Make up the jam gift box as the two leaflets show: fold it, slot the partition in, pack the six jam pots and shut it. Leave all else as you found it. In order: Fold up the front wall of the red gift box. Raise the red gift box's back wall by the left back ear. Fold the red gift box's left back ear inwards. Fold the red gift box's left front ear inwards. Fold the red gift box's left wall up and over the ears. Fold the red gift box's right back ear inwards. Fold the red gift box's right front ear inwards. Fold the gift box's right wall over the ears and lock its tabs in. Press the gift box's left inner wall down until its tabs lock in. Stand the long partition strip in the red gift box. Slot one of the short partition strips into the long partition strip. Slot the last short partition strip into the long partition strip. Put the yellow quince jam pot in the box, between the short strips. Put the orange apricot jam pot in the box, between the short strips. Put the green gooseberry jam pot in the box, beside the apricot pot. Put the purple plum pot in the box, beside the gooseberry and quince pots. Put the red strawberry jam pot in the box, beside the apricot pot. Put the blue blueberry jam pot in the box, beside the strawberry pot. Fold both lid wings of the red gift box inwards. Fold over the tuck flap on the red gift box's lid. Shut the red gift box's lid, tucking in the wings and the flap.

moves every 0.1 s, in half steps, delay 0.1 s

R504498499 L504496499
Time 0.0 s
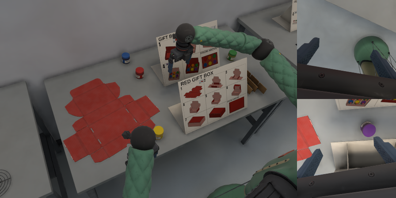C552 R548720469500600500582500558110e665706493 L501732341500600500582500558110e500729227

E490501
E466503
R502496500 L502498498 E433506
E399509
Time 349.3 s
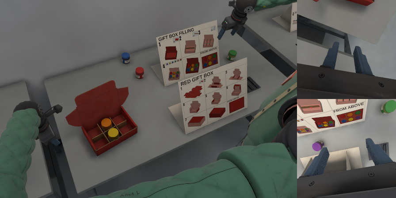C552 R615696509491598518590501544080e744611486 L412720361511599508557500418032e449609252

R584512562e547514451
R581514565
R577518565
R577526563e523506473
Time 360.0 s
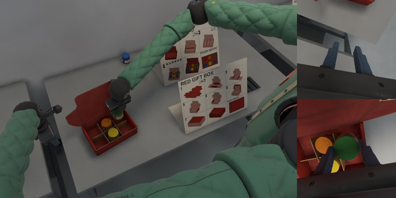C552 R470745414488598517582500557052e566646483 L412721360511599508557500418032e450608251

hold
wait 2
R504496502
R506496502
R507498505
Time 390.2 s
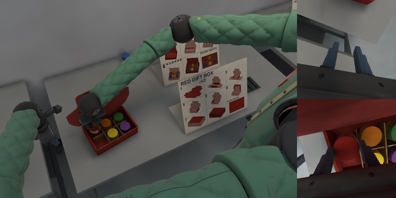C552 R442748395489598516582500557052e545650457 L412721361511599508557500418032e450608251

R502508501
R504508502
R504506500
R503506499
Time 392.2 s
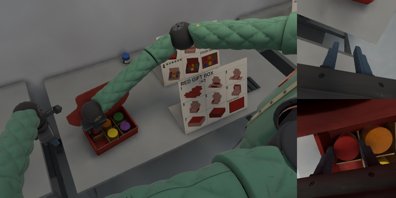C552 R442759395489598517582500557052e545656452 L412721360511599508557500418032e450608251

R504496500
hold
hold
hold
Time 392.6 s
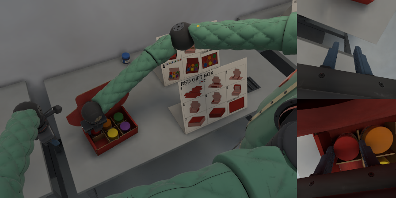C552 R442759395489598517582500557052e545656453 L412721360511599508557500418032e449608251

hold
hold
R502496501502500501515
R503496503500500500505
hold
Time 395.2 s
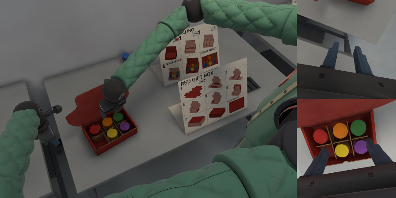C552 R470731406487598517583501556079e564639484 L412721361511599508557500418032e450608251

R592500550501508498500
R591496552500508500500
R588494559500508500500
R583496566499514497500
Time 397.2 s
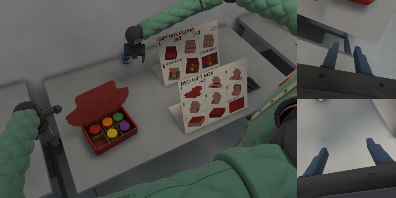C552 R487733497500598520600500499084e603634510 L412721360511599508557500418032e450608250

R460516589501512503500
R461520586502512501500
R462526584502512501503
R467534582501514503500
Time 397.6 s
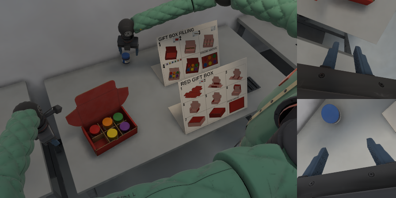C552 R477737516502598520599500490083e595638505 L412721360511599508557500418032e450608250

R474546571501514503500
R485560557502508501500
R494562534
R502558520
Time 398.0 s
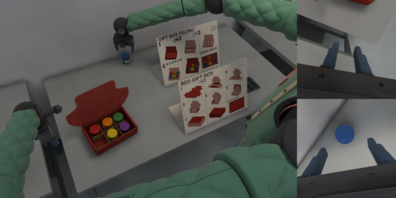C552 R472749530503598520598500482086e586645498 L411721361511599508557500418032e450608250

R503546512
R503532508
R503522503
R503508499
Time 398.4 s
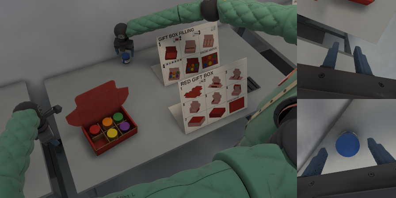C552 R472759533503598521598501482086e583650495 L412721360511599508557500418032e450608250

hold
hold
hold
hold
R506500502500500500471
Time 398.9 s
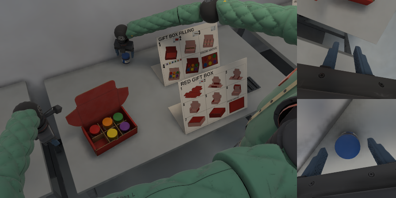C552 R472759533503598521598501482086e583650495 L412721360511599508557500418032e450608250

R507502503500500500460
R506502501500500500460
R504498500500500500461
hold
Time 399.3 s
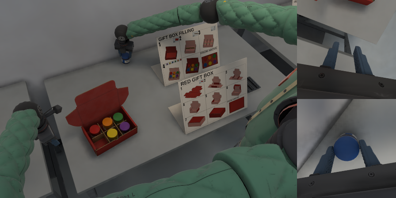C552 R472760533503598521598501482053e583651494 L412721360511599508557500418032e450608250

R504496500500500500490
R504496500500500500490
R504496500500500500490
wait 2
R504488500
R504476502
R504460502
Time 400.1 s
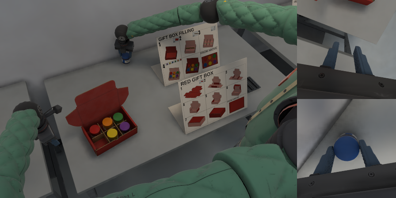C552 R473759533503598521598501482053e584650495 L412721361511599508557500418032e450608250

R503448497
R504436486
R502430475498498499500
R505426457498494499500
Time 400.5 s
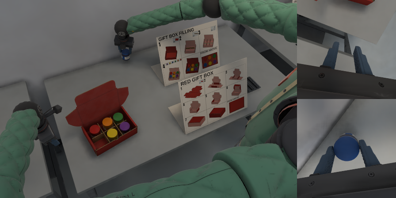C552 R473748532503598521598501482053e588643500 L412721361511599508557500418032e450608250

R514428441498492499500
R526440429500490500500
R535456423500488500500
R541468420498488499500
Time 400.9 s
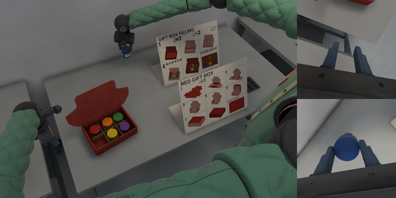C552 R476735518502598521599501489053e597636507 L412721360511599508557500418032e450608250

R540472417498488499500e514488508
R542480416498490499500
R541482413498490499500
R542486411500488500500
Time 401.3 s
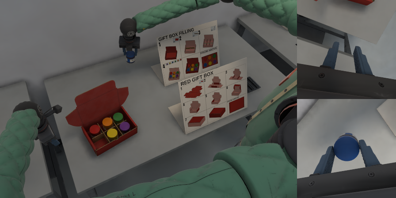C552 R484730501500598521600501497053e603632511 L412721360511599508557500418032e450608250

R544484408500488500500
R546484407498486499500
R548484407498484499500
R547486409500484500500
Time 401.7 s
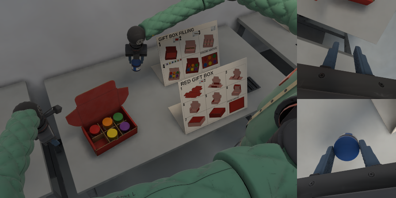C552 R493727481498598520600501507053e608631512 L412721360511599508557500418032e450608251

R548488407500484500500
R545490410500486500500e487504495
R543490410500484500500
R537492409498482499500
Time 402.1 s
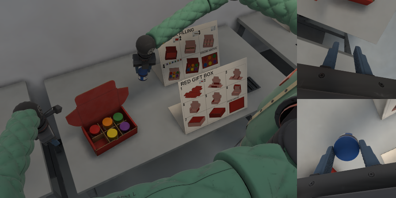C552 R503725461495598520598501519053e608631513 L412721360511599508557500418032e450608251

R530494409499480497500
R514494406500480500500
R494494406500480500500
R478496408500480500500
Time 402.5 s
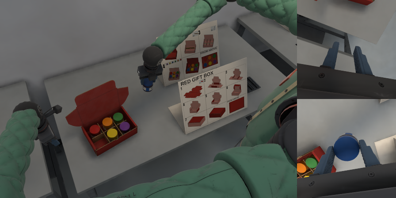C552 R507724441492598519594501533053e600634509 L412721360511599508557500418032e450608251

R466496412500480500500
R456496414500480500500e415508455
R449496420500482500500
R441496425499486502500
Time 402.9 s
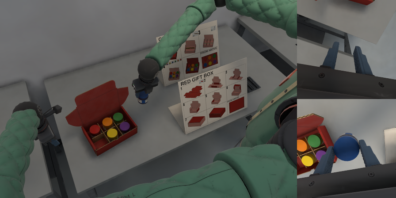C552 R498725422490598518588500547053e583635500 L411721360511599508557500418032e450609251

R434494431499490502500
R431498432500492500500
R429502431500494500500
R429506433499494502500
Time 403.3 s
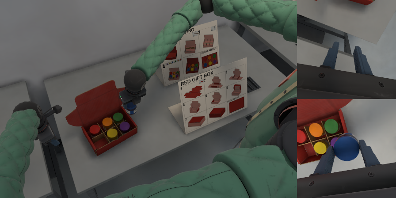C552 R483725407489598517585500553053e567637488 L412721360511599508557500418032e450609251

R426508434499494502500
R427510436499496502500
R428512439499496502500
R427516443
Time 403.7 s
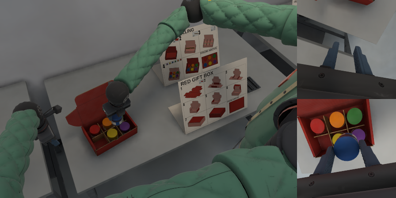C552 R466728393488598516583500556053e553641472 L411721360511599508557500418032e450608251

R432520449
R449530461
R466542473
R488546488
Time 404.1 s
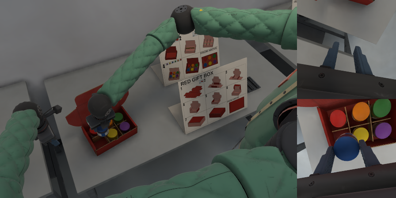C552 R453734382488598516582500557053e545645459 L411721360511599508557500418032e450608251

R502544496
R506532501
R504524500
hold
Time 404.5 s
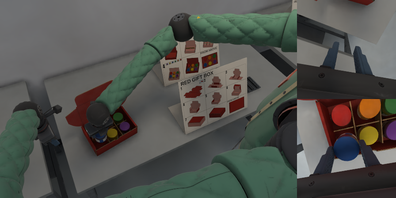C552 R452744381488598516582501557053e545649457 L412721361511599508557500418032e450608251

R502500501
hold
hold
R503496499
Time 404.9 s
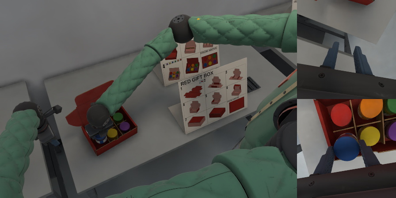C552 R452745381488598516582501557053e545650456 L411721360511599508557500418032e450608251

R503498497
R502502494
R502506496
R503508499
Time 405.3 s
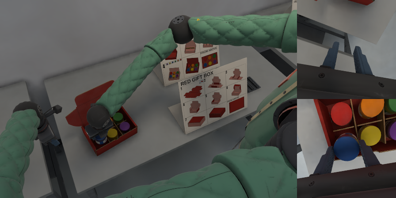C552 R451746380488598516582501557053e544651455 L412721360511599508557500418032e450608251

R502508501
R502506501
R504506502
R504508502
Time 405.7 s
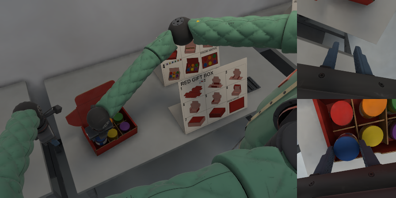C552 R451749381488598516582501557053e544652455 L412721360511599508557500418032e450608251

R504508500
R504506500
R504508500
R504508502
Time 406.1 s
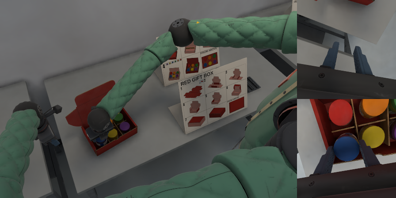C552 R451751381488598516582501557053e545653454 L412721360511599508557500418032e450608251

R504506502
R502506501
R503508499
R503508499
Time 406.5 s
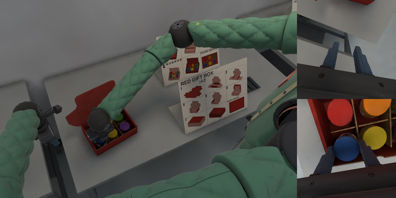C552 R451754381488598516582501557053e545654453 L412721360511599508557500418032e450608251

R502506501
R502504501
R503506499
R503508499
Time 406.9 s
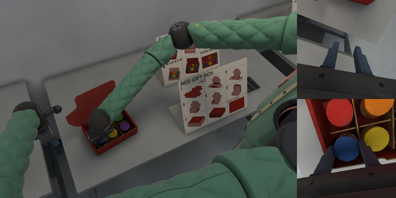C552 R451756381488598516582501557053e545656452 L412721360511599508557500418032e450608251

R503508499
R503506499
R504506500
R504506502
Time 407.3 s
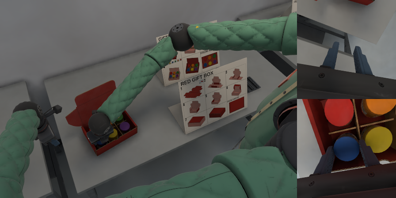C552 R451759381488598516582501557053e545657451 L412721360511599508557500418032e450608251

R504506502
R504496500
hold
R502496501
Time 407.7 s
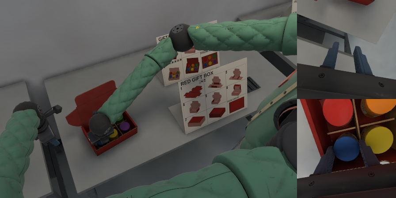C552 R451759381488598516582501557053e545657451 L412721360511599508557500418032e450608251

hold
hold
hold
R502496501500500500515
R502496501500500500505
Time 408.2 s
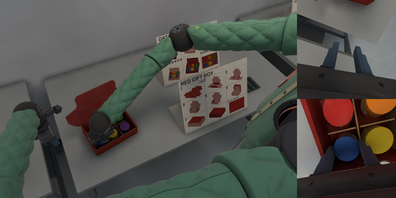C552 R451759381488598516582501557053e545657451 L412721360511599508557500418032e450608251

hold
hold
R503496499
R503488499
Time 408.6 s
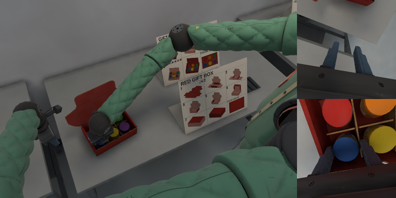C552 R451759381488598516582501557058e545657451 L412721360511599508557500418032e450608251

R503478499
R503472499
R503472499
R504466500
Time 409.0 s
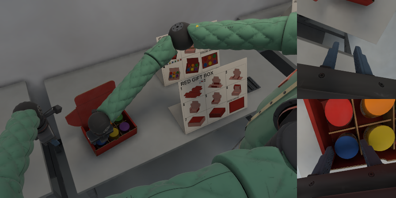C552 R451755381488598516582501557058e544655453 L412721360511599508557500418032e450608251

R505456498500500500503
R506446501502504501500
R507438503502510501496
R523440516502518501500
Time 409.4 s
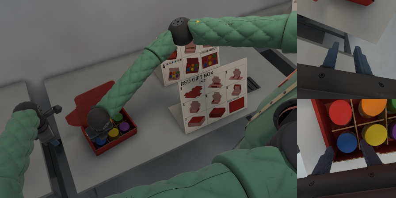C552 R452746380488598517583501555058e544649456 L412721360511599508557500418032e450608251

R544440534502528501494
R564448549502534501504
R572456555503534499500
R573460557503534499500
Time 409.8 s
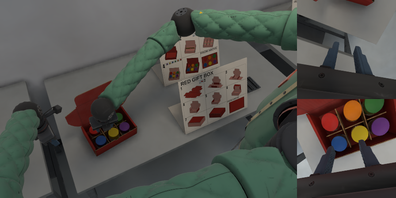C552 R462734388491597521593501537052e551644468 L412721361511599508557500418032e450608251

R570466556503534499497
R566468554497534501500 L502496501
R557470546487532501506e558516553 L501492503501500498504
R550470541480530500500 L499486506503500497500
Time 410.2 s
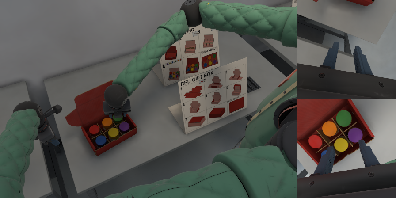C552 R475727400495598521599502512048e562644481 L412720361511599508557500418032e449609251

R547472542480530502500 L498484510504500495500
R545470543479530504500 L496482514505500493500
R542474540479528504500 L495480517506500492500
R538476538480528502500 L494480519507500490500
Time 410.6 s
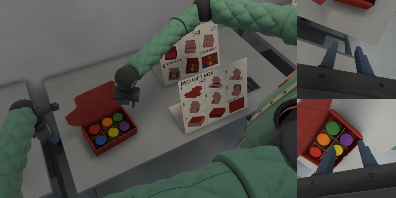C552 R485721409496600506599504490048e579646493 L410718363516598511557500418036e449609252

R534476536480528502497 L491482520507500488500
R529480534479528504507 L492484523510500487500
R525484534479530504500 L492484525510500487500
R520488535479530504500 L493486525510500487500
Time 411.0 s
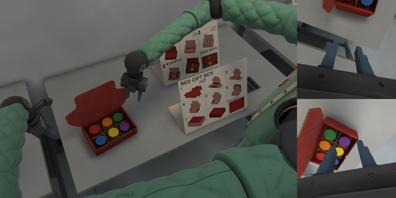C552 R491717416494599491595503468045e594649502 L408715368525595517557500418036e449612255

R513490530478528506500 L495488526510500487505e491518542
R505494528479528508500 L495494526507500488500
R498496530480526511503 L496494529505498487500
R495500533480526511500 L504500532506498485500
